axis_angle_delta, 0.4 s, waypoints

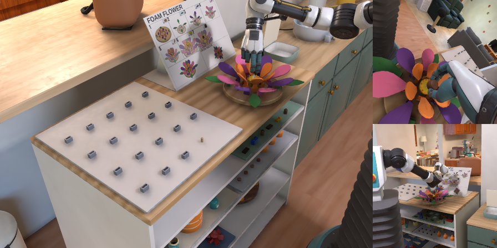R 447 -462 102, 0 1 -100, 25 97 1, 23, tips 15 26 124, 24 64 126, 7 65 125, -10 43 56, -22 41 51. Base. Camera 796 781 774, -6 -80 -59, -100 8 -2

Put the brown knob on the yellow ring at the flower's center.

position: 0.0 0.0 -0.6; rotation: -0.13 0.48 -0.87 0.5; gripper: 0.8; thumb: 0.2 1.5 -0.4; index: -0.1 -0.7 -0.2; middle: 0.0 -0.8 -0.3; ring: 0.0 0.0 0.0; little: 0.1 0.0 0.0
base: 0.0 0.0 0.0
